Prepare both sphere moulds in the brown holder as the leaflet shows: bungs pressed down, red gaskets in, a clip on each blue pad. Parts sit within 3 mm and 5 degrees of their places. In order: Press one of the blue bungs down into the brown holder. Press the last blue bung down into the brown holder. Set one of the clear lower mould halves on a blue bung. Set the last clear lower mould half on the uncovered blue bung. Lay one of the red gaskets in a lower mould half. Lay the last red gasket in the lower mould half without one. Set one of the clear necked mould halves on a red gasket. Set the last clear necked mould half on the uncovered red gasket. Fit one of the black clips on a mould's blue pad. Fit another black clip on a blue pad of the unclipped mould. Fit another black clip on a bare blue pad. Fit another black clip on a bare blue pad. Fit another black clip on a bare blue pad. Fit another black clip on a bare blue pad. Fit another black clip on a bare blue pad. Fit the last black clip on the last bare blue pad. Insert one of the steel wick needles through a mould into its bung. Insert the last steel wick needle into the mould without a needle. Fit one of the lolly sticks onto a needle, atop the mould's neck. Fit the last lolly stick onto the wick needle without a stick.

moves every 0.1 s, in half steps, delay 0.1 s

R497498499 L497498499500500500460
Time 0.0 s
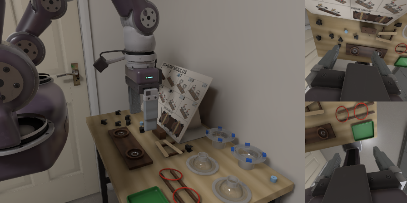C521 R494558371500600500538500407094e457446348 L495565476500600500538500407094e449462450

L496508502500500500460
L494526507500502500460
L491550515500506500478
L490572522500508500500
L487586527502508499500
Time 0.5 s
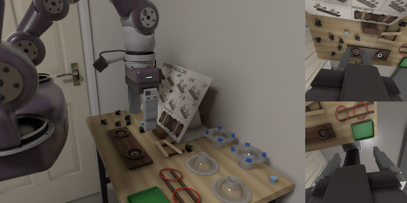C521 R493558371500600500538500407094e457446348 L493573478499600500535500406032e451465452

L484592528501508497500
L482594529501508497500
L480594530502508499500
L481590527502508499500
R499500498 L486580523502508499500
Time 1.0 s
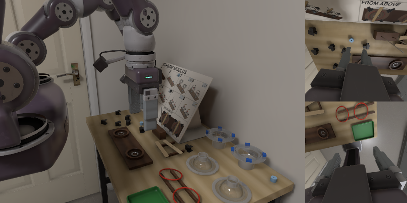C521 R493558371500600500538500407094e457446348 L489598486500600500528500404032e458481463

L490566517502506499500
L493550509
L495528504
hold
hold
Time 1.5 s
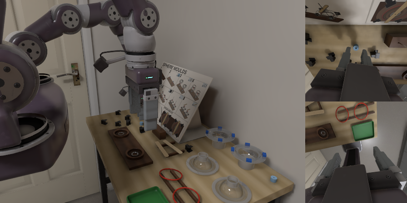C521 R494558371500600500538500407094e457446348 L488612490500600500525500403032e460494469

hold
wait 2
L497496497
hold
hold
L499498498
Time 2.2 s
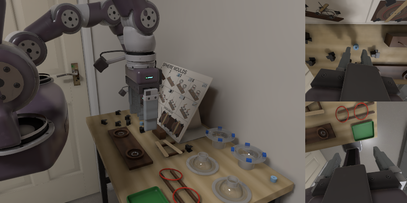C521 R494558371500600500538500407094e457446348 L487612490500600500525500403032e460493468

hold
L499502498
L499516498500502500500
L499528498
L500532500
L497528499
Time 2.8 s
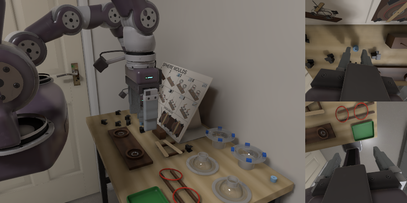C521 R494558371500600500538500407094e457446348 L488616490500600500524500403032e462498469

L497516499
L499502498499500498500
hold
hold
hold
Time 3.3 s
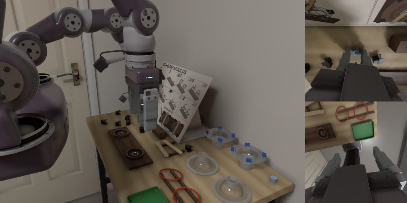C521 R494558371500600500538500407094e457446348 L488619490500600500524499403032e462500470

L498498501500500500468
hold
hold
hold
L498498496
hold
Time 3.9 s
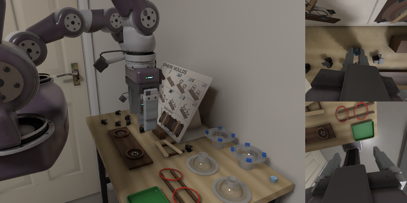C521 R494558371500600500538500407094e457446348 L488619490500600499524499403018e462500470

L499498498
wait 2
L499480498
L497462497
L488452486
L476454469
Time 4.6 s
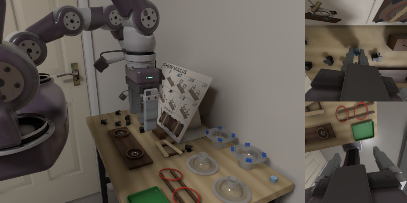C521 R494558371500600500538500407094e457446348 L488616490501600500524500403018e461497469

L462468446
L449486430
L444496424
L444500424
L449504430
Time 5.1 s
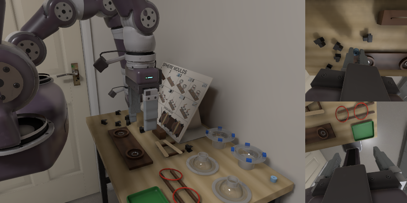C521 R494558371500600500538500407094e457446348 L476609473501600500524500403018e458484461

L455510439
L466514456
L478516472
L490510487
hold
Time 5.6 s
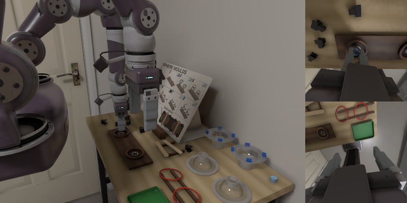C521 R494558371500600500538500407094e457446348 L467613461500600500524500403018e459486457

hold
hold
L497508499
L495516498
L495516498
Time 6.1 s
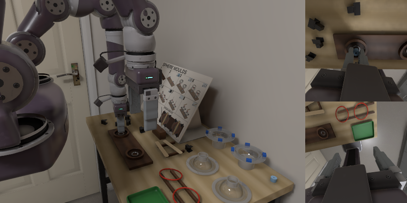C521 R494558371500600500538500407094e457446348 L466614461500600500524500403018e458488456

L497512499
L497510499
L499508498
L499508498
hold
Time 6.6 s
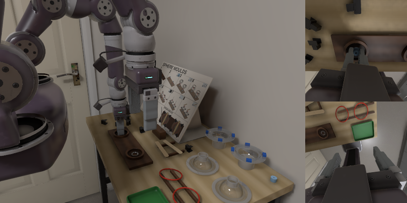C521 R493558371500600500538500407094e457446348 L466616461501600500524500403018e457490456

L499504498
L499500498
L499498498
L499498498500500500515
L499498498500500500508
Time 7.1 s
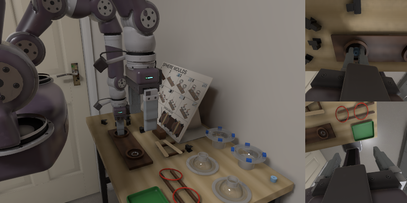C521 R494558371500600500538500407094e457446348 L466616461500600500524500403018e457490456

hold
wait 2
L497498499
hold
hold
R511508495500504500460e500498500 L499480498e509482505
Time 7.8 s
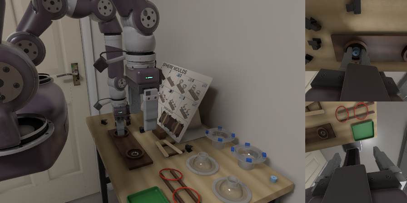C521 R494558371500600500538500407094e457446348 L466616461500600500524500403026e457490456

R528518488500510500460e531514507 L498462501500500500503e509462505
R547532483500518500460e525506507 L493452514500494500500e502452516
R562544478500524500477e525516503 L485446530500488500500e496446532
R571552477500526500500e526530500 L474442548500486500500e480444541
R572554476500528500500 L466440560500484500500e457446537
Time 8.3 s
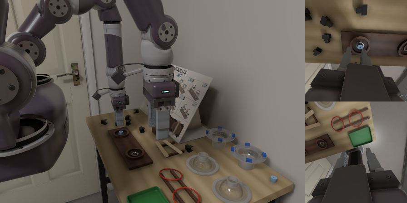C521 R505566367500600500524500403054e465452349 L464605466500600500529500404029e457480459

R572556476499528498500 L463442563501484502500
R572556476499528498500 L462448559501484502500
R571550477499528498500 L474460546501488502500
R566546477499526498500 L485472530501492502500
R552536480498520496500e573518504 L492484516e489494500
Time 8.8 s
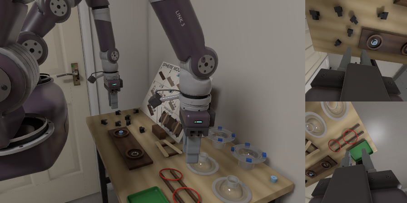C521 R524580362499600500498500400032e484466350 L457592480500600500541500409029e444468466

R535524485498512496500 Le494498500
R517514493
R503504497501502497500
hold
hold
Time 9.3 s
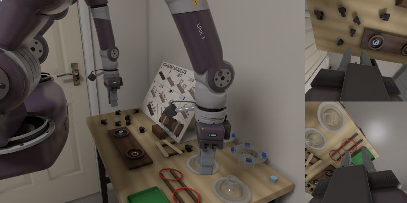C521 R531585359500600500490500400032e494469350 L456591482500600500542500409029e442467466

R500498500
hold
R500498500
hold
R499496498
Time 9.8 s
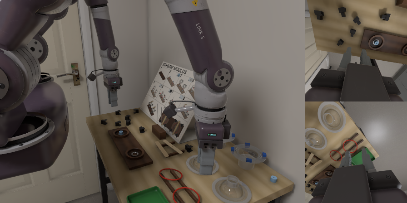C521 R531585360500600500490500400032e494469350 L456591482499600500542500409029e442467466

hold
hold
hold
B503502500
B511508500
B523516500
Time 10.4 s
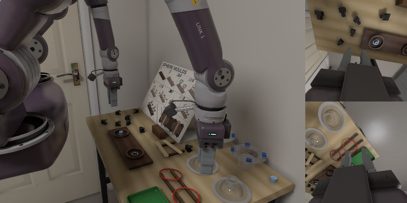C521 R532585360500600500490500400032e495469352 L457591482500600500542500409029e443467468

B535524500
R505502511 B543530500
B548534500
B549534500
B546532500
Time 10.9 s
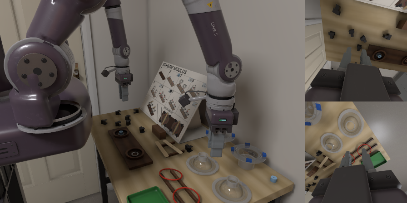C521 R546585382500600500490500400032e510469375 L471591504499600500542500409029e458467491

R495496493500500500500 B541529500
B533523500
R496498495 B522515500
hold
hold
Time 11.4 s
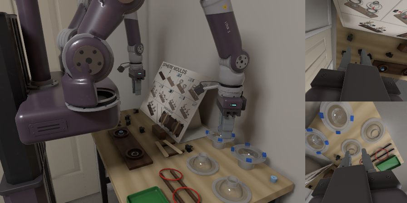C521 R557585400500600499491499400032e520469390 L482591522499600499542500409029e468467506

hold
hold
hold
hold
hold
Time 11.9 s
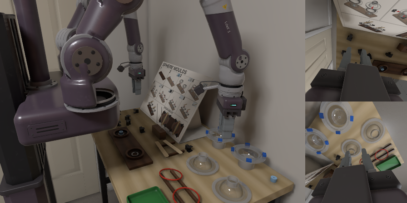C521 R557585399500600500490500400032e520469390 L482591521500600500542500409029e468467506

hold
hold
hold
R517504493
R540510487
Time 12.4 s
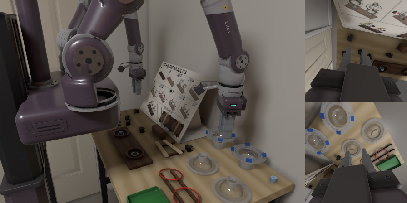C521 R557585399500600500491500400032e520470389 L482591521500600500542500409029e468467506

R566518481
R585522475
R596524471
R597526468
R595534469
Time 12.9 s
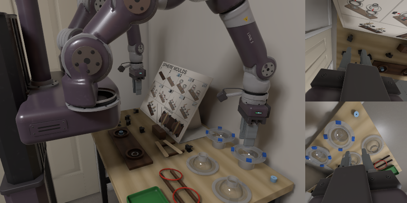C521 R578591393499600500490500400032e533484385 L482591521500600500542500409029e468467506

R587544470
R562566478
R534582488
R514574496
R502550499
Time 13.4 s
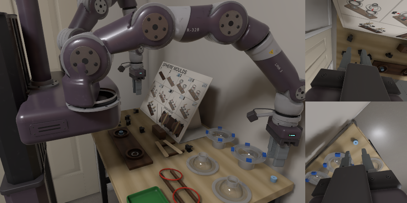C521 R594607388498600500490500400032e541507383 L482591521499600500542500409029e468467506

R497524499
R497506499
hold
hold
hold
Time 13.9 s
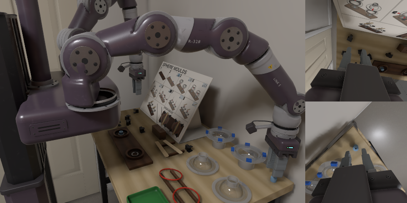C521 R595612388500600500490500400032e542510383 L482591521499600500542500409029e468467506

hold
hold
R496498500
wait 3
R497494499500512500500
R497492499500528500500
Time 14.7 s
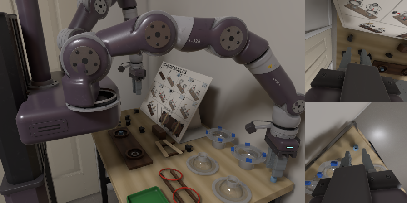C521 R594612388500600500489500401032e541510383 L482591521499600500542500409029e468467506

R497488499500546500500
R498486501500560500500
R502486499500566500500
R504492500500564500500
R504504500500548500500
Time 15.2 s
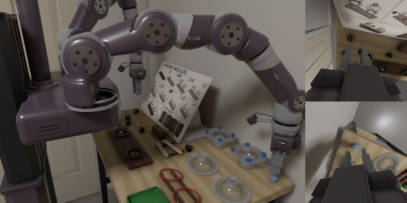C521 R595609388500600500439500421032e541508383 L482591521499600500542500409029e468467506

R503516501500530500500
R500514500500514500500
hold
hold
hold
R497514499
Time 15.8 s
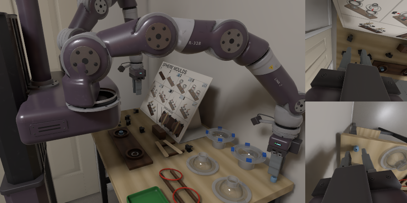C521 R596612388499600500429499430032e542511383 L482591521499600500542500409029e468467506

R497530499501500497500
R497536499
R497530499
R498516501
hold
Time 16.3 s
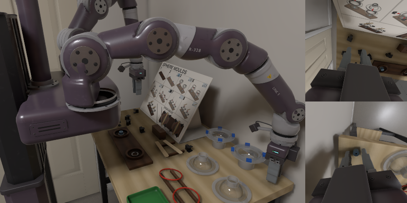C521 R596619388500600500429500430032e542517383 L482591521499600500542500409029e468467506

hold
R497498499500498500468
hold
R499498498
hold
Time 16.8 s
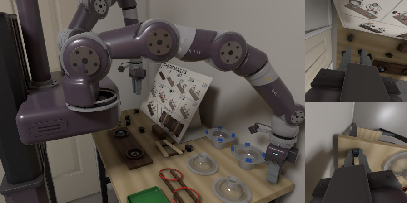C521 R595619388500600500429500429017e542517383 L482591521499600500542500409029e468467506

hold
hold
R497480499
R494462500
R473456509
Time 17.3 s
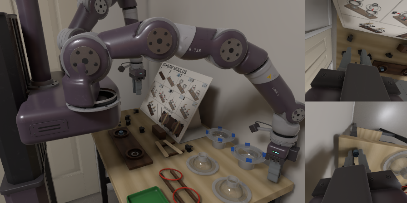C521 R596617388501600500429501429016e542516383 L482591521499600500542500409029e468467506

R448460520
R425466529
R410476533
R403480536
R401482537
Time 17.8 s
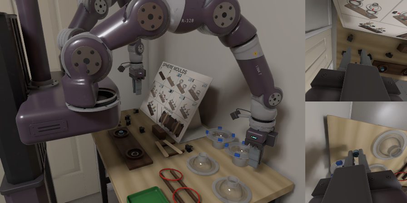C521 R576608396502600500429501429016e535494388 L482591521499600500542500409029e468467506

R403482536
R403484536
R404484536
R410484533
R428486526
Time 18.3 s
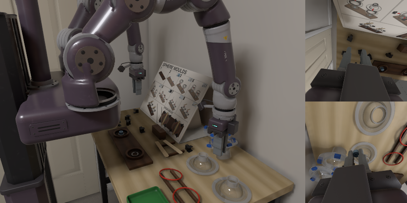C521 R551604405501600500429501429016e525482396 L482591521499600500542500409029e468467506

R451490518
R475496508
R492498501
R497500499
hold
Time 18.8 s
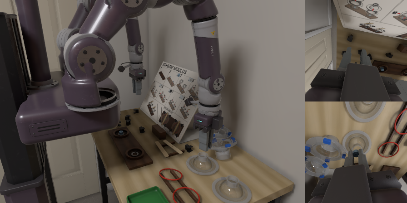C521 R545603408500600500429500429016e522480399 L482591521499600500542500409029e468467506

hold
hold
B496500500
B484500500
B472500500
B468500500
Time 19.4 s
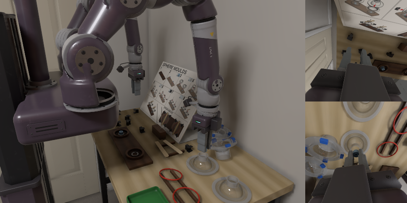C521 R540603406500600500429500429016e516480396 L477591519499600500542500409029e462467504

B477500500
hold
hold
hold
hold
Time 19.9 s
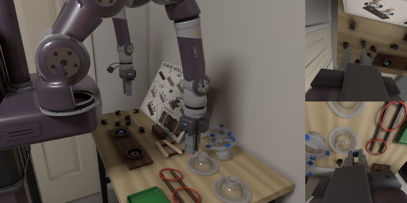C521 R535603404500600500429500429016e511480394 L472591517499600500542500409029e457467501

hold
hold
hold
hold
hold
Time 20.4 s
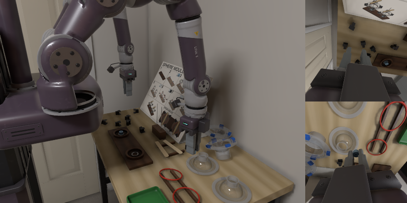C521 R534603403500600500429500429016e511480394 L471591517500600500542500409029e457467501

R481502506
R456502514
R428506526
R410512533
R401514537
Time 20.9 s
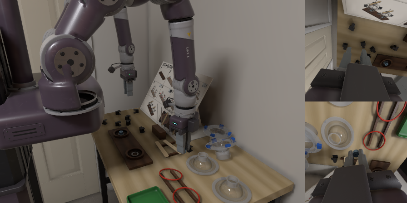C521 R521605409501600500429500429016e506479401 L471591517500600500542500409029e457467501

R399514538e449508549 Le501502502
R396516537e445510555 L499498498
R398516536e450512567 Le500500500
R404514536500502500500e445514564
R415516535501502502500
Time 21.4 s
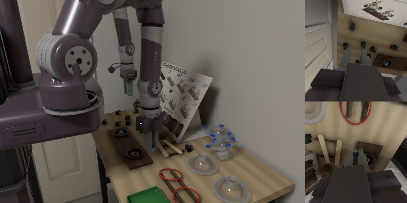C521 R494609419501600499429500430016e492482417 L471591517499600500542500409029e457467501

R436520524
R460522513
R482514503
R496504500
R499500498
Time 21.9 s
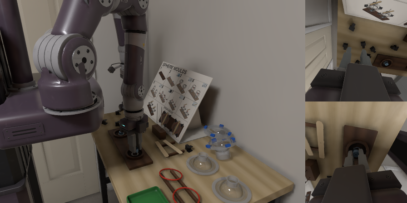C521 R485613423500600500429500430016e485486424 L471591517499600500542500409029e457467501

hold
hold
hold
hold
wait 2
R496508495
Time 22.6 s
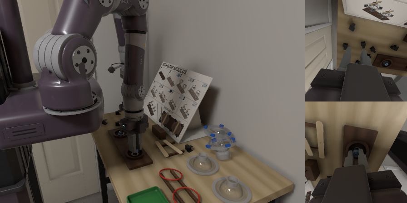C521 R485613423500600500429500430016e485486424 L471591517500600500542500409029e457467501

R491516495
R494516496
R497512497
R498512496
R498512496
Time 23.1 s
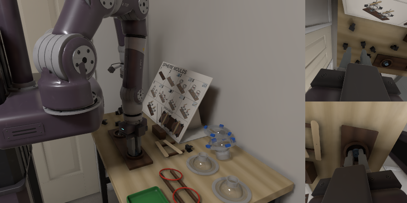C521 R484617423500600500429500430016e485489426 L471591517500600500542500409029e457467501

hold
hold
R498506496
R498502496
hold
